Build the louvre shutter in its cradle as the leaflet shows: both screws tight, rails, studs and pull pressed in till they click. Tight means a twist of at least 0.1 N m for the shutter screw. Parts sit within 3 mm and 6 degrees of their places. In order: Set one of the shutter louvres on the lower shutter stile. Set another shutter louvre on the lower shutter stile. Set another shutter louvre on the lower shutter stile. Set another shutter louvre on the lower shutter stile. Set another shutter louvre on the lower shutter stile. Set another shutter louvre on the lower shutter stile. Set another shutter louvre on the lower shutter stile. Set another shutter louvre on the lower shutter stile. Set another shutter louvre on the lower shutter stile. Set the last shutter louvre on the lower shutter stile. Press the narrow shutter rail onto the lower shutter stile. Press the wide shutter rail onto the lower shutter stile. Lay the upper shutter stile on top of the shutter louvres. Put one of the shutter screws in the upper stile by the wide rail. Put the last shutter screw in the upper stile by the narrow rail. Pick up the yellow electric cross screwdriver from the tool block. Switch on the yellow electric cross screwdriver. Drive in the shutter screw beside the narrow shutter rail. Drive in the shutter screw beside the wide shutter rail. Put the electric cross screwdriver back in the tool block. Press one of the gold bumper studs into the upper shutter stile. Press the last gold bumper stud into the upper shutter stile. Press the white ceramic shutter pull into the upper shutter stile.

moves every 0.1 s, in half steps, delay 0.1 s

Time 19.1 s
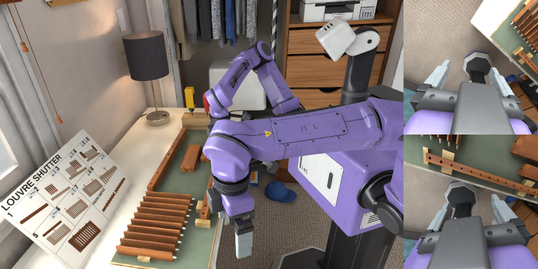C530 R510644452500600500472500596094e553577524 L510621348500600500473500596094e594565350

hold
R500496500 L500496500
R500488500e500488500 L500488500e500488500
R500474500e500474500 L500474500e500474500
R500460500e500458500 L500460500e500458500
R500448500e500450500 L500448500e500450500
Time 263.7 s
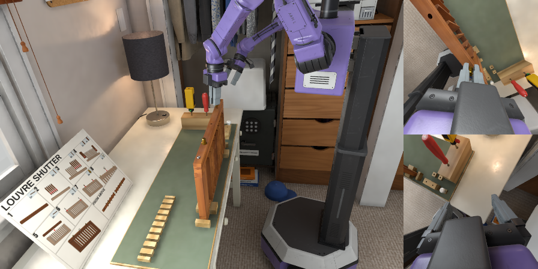C530 R529640625450580468456509590094e632562659 L508618506493600495445500583012e551507460

L500514500
hold
hold
hold
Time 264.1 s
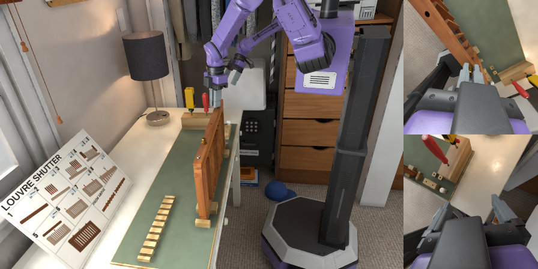C530 R529640625450580468456509590094e632562659 L508620506493600495445500583012e550507461

L501506497
L499512498
L499514498
L499512498
hold
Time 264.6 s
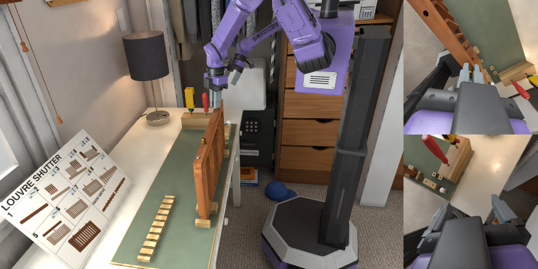C530 R529640625450580468456509590094e632562659 L508621506493600495445500583012e550508462

hold
L499504498
L499498498
hold
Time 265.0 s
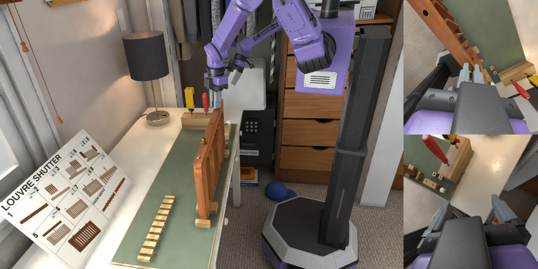C530 R529640625450580468456509590094e632562659 L508621506493600495445500583012e550508462

hold
hold
hold
L499502498
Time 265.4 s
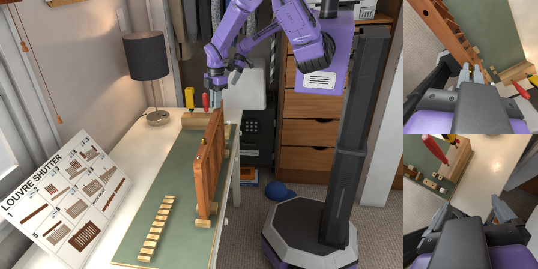C530 R529640625450580468456509590094e632562659 L508621506493600495445500583012e550508462

L499508498
hold
hold
L499506498
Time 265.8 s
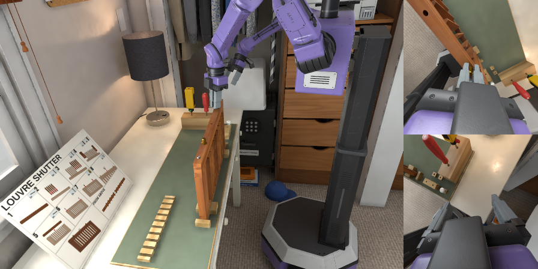C530 R530640625450580468456509590094e632562659 L508621506493600495445500583012e550508462

L499502498500500500514
L499502498500500500512
hold
hold
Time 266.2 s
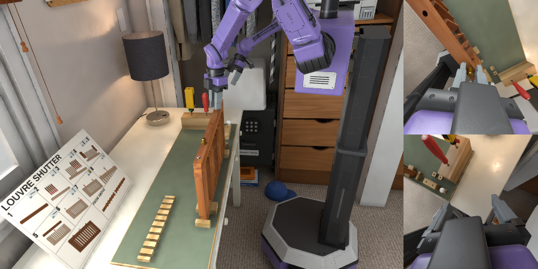C530 R529640625450580468456509590094e632562659 L507621506493600495445500583024e550508462

L502494499
L500478500e510496485
L501460502498502501500e519492481
L501456511490508503500
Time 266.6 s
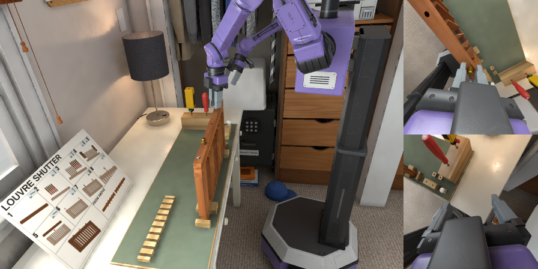C530 R529640625450580468456509590094e632562659 L508619506493600495445500583024e551507461

L506464524482518505500
L512480557474528507500
L520492589475534509513
L527506615478538509500e495500618
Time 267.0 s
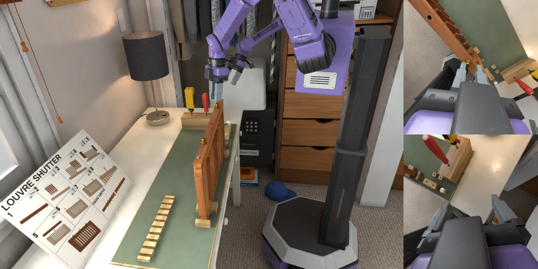C530 R529640625450580468456509590094e632562659 L509614513488598485456508589037e553504471

L533518625484538508500e492512617
L536532628489538508500e492520613
L535544626496538509500e496526611
L537558621501540511500e501532608
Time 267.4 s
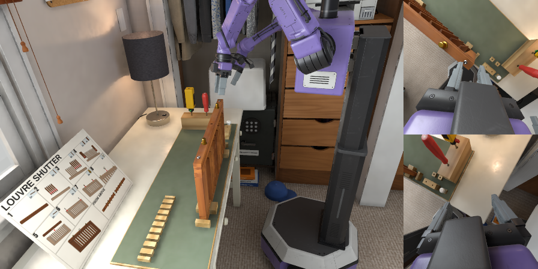C530 R529640625450580468456509590094e632562659 L515619536478596480478515596037e552507490

L536570619506540511500e506536605
L537582612508538511500e511544605
L535592604511536512500e505552599
L532600594514534513500e491564586
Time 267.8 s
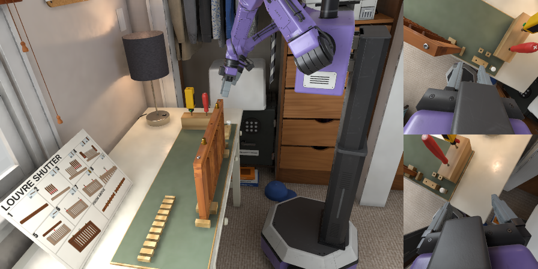C530 R529640625450580468456509590094e632562659 L521633555468594489499511599037e553514508

L527606590516532512500e476576574
L524612584516528512500e465590566
L521614582515524510500e457602559
L516616577514520509500e451616549
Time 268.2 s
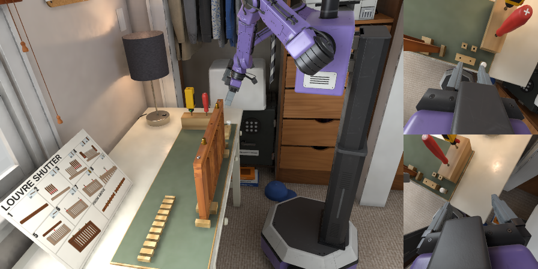C530 R529640625450580468456509590094e632562659 L524649567462593500512505599037e548528520

L511614571511516508500e446626535
L501602554510512506500e449618520
L495582534e459598508
L492552515e476560501
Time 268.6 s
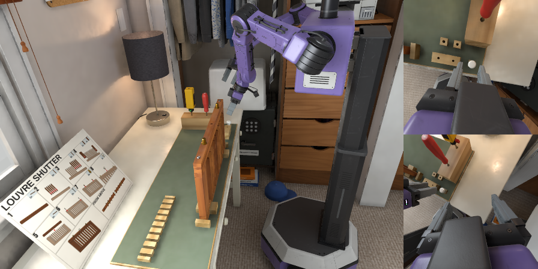C530 R529640625450580468456509590094e632562659 L526666577459591507520501598037e540547525

L494526506e488530499
Le495510498
hold
hold
